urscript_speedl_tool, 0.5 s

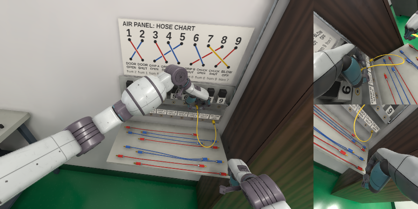R 369 658 297, 18 98 7, 22 -10 97, 3, tips 24 41 134, 27 75 136, 9 54 92. L 239 498 590, 13 98 14, -99 13 -3, 0, tips 24 -45 134, 28 -72 135, 9 -56 80. Base. Camera 708, 3 63 78, 100 -4 0

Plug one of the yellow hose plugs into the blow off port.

speedl(in_tool([0.000, 0.000, 0.000, 0.00, 0.00, 0.00]), a=5) # right
rq_move(248) # right
set_thumb([0.000, 0.000, 0.000]) # right
set_index([0.000, 0.000, 0.000]) # right
set_middle([0.000, 0.000, 0.000]) # right
speedl(in_tool([-0.001, 0.001, -0.004, 0.00, 0.00, 0.00]), a=5) # left
rq_move(255) # left
set_thumb([0.000, 0.000, 0.000]) # left
set_index([0.000, 0.000, 0.000]) # left
set_middle([0.000, 0.000, 0.000]) # left
set_base([0.000, 0.000, 0.000])
